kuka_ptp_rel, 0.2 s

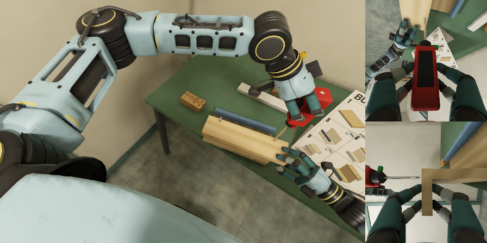R joints 27 68 -70 96 10 48 -141, 435 -165 170, 37 93 0, 0 0 -100, 11, tips 18 -12 131, 19 15 131, -19 15 130, -19 -12 130. L joints 93 21 -87 97 94 -48 -91, 479 -132 355, 18 -70 -70, 97 24 1, 34, tips 19 24 129, 19 -27 130, -19 -28 130, -19 23 130. Torso joints 761. Base. Head 27 56. Camera 116 30 668, 49 25 -83, 45 -89 0

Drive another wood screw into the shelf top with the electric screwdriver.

R: GRIP(0.0)
L: PTP_REL {A1 -0.23, A2 -0.02, A3 -0.23, A4 0.16, A5 -0.39, A6 0.29, A7 0.20}
L: GRIP(19.2)
